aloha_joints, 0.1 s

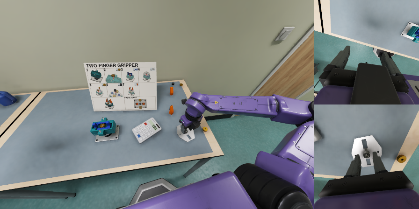R joints 132 72 45 137 67 94 20, 357 -249 838, 0 0 -100, 19 -98 0, 36. L joints 170 79 39 96 -5 -159 84, 398 481 1074, 0 0 -100, 0 -100 0, 94. Torso joints 640. Base. Head -15 48. Camera 126 -20 1354, 65 -17 -74, -26 -97 0
[2.969, 1.374, 0.680, 1.673, -0.079, -2.779, 1.472, 1.00, 2.297, 1.263, 0.790, 2.389, 1.163, 1.641, 0.351, 0.38, 0.640, 0.000, 0.000, 0.000, -0.262, 0.838]

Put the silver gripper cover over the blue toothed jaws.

[2.968, 1.374, 0.680, 1.673, -0.079, -2.779, 1.471, 1.00, 2.264, 1.258, 0.774, 2.386, 1.142, 1.601, 0.373, 0.38, 0.640, 0.000, 0.000, 0.000, -0.262, 0.839]
